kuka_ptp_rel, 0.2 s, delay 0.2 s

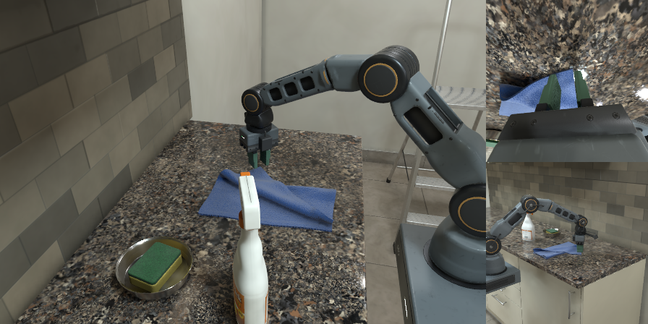R joints 23 41 77 0 62 27, 563 -215 35, 0 0 -100, -77 -64 0, 26. Torso joints 481. Camera 371 699 602, 22 -83 -52, -97 -24 -2

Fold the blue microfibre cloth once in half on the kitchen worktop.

PTP_REL {A1 -0.07, A2 0.58, A3 -0.14, A4 0.00, A5 -0.41, A6 0.27}
